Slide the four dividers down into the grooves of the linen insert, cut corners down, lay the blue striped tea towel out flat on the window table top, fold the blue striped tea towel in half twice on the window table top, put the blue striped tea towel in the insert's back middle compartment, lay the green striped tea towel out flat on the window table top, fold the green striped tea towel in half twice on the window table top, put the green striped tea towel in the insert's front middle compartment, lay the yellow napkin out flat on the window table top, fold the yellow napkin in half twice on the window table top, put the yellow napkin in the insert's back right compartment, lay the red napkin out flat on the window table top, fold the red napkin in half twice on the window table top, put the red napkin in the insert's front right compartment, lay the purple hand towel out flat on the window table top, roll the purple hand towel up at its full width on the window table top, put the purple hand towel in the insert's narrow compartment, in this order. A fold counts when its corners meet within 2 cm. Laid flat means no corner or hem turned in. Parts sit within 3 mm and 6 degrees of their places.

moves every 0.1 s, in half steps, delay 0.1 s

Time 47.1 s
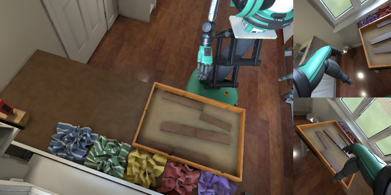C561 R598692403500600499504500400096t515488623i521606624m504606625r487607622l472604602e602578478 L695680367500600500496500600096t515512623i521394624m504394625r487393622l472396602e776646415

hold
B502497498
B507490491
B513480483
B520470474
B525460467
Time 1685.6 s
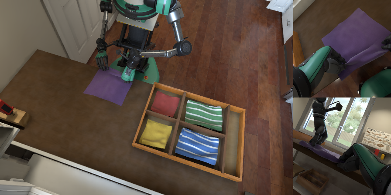C561 R456755446525556421492420440000t514534626i522548625m503551627r487549623l473549609e447730580 L490752425500594534543469585000t515463625i522449626m503451626r488453622l473451609e581712458

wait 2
L501498498498500501500t501489496i499506497m501501498r499497500l499497500
L501496498495500503500t500503499i500492501m500489500r499486502l497488502
L500494500490500506500t500518500i500477501m500477502r498470502l498476501
L500494500488500507500t500524500i499474500m500477500r499471500l500476500
L500494500487500509500m501486499r501483498
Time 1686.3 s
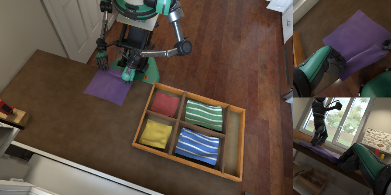C561 R456755446525556421492420440000t514534626i522547625m503551627r487549623l473549609e447730580 L490751424498595530543474586012t515467624i522440627m503440626r486438624l470438611e582712459

L498494499489500509500i499491499m501490499r502494498l501490499
L500494500489500509500l501494499
L499492502488500507500m500496500l501496499
L499494502490498506500
L499496502495498505500
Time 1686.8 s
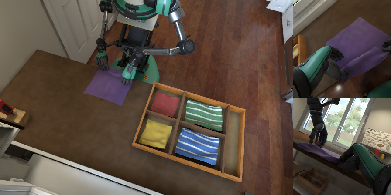C561 R456755446525556421492420440000t514534626i522547625m503551627r487549623l473549609e447730580 L490750424491598519545487588050t515486624i521421626m504421626r488420622l472419609e587712462

L498498499497500503500
hold
hold
L500500500
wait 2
L501500504498500506500t500503500i500497500m500497500r500497500l500497500
L503500511496500513500e529494515
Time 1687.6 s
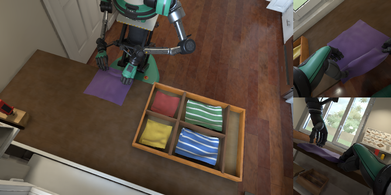C561 R456755446525556421492420440000t514534626i522547625m503551627r487549623l473549609e447730580 L490749424489598516545490589050t515486624i521421626m504421626r488420622l472418609e588712463

L505498518494500521500
L506496523490500526500
L507496525489500530500
L507496525491500531500
L505496520493500525500
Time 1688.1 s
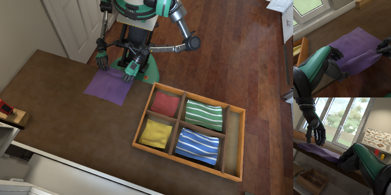C561 R456755446525556421492420440000t514534626i522547625m503551627r487549623l473549609e447730580 L490748428470595510545505589056t515489624i521418626m504418626r488418622l472415609e598710470

L502496513495500517500
L500500506
L499500502
hold
hold
Le497510510
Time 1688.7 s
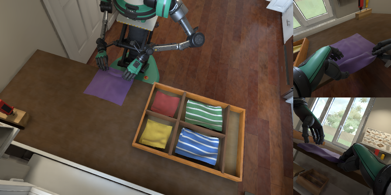C561 R456755446525556421492420440000t514534626i522547625m503551627r487549623l473549609e447730580 L491747431458591506544514589056t515489624i521418626m504418626r488418622l472415609e604709475

Le490530526
L499500502500500500500e484546543
Le475556553
Le467558557
Le460556561
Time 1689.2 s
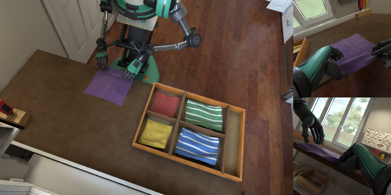C561 R456755446525556421492420440000t514534626i522547625m503551627r487549623l473549609e447730580 L491747432458591506544514589056t515489624i521418626m504418626r488418622l472415609e600717483

Le453554564
Le446552566
Le438550566
Le445538555
hold
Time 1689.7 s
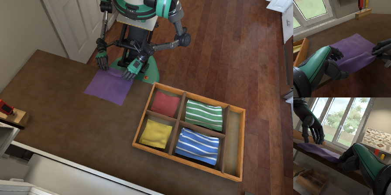C561 R456755446525556421492420440000t514534626i522547625m503551627r487549623l473549609e447730580 L491747432458590507544514589056t515489624i521418626m504418626r488418622l472415609e585732502

L501500498
hold
hold
L498500499
L499502502496500501500
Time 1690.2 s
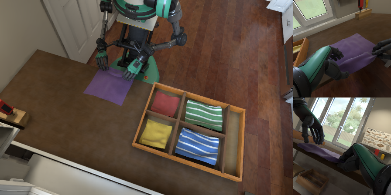C561 R456755446525556421492420440000t514534626i522547625m503551627r487549623l473549609e447730580 L491747432458591506544514589056t515489624i521418626m504418626r488418622l472415609e584733502

L499502504491502504500
L500502508486502504500
L501502511484500506500
L501504513481502507500
L501504513477502506500
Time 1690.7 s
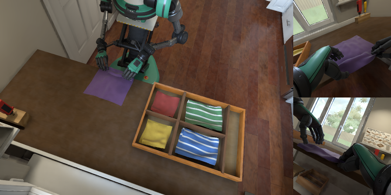C561 R456755446525556421492420440000t514534626i522547625m503551627r487549623l473549609e447730580 L491748433455589497544525586056t515489624i521418626m504418626r488418622l472415609e586732507

L501504513476502506500
L502506515475502507500
L502506513475502507500
L501506513477502508500
L501506513477502508500
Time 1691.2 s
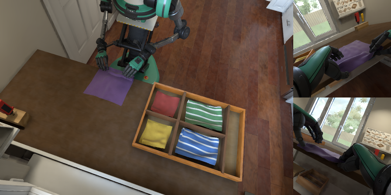C561 R456755446525556421492420440000t514534626i522547625m503551627r487549623l473549609e447730580 L491749436450584479544546578056t515489624i521418626m504418626r488418622l472415609e591729518

L501506513475502507500
L502506513475502507500
L501506513477502508500
L502510509477500508500
L500512506477498508500
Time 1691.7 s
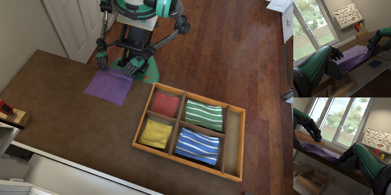C561 R456755446525556421492420440000t514534626i522547625m503551627r487549623l473549609e447730580 L491750439444574463541564565056t515489624i521418626m504418626r488418622l472415609e592727527

L500512506475498507500
L500512506475498507500
L502514507477498508500
L502514507477496508500
L500514506477496508500
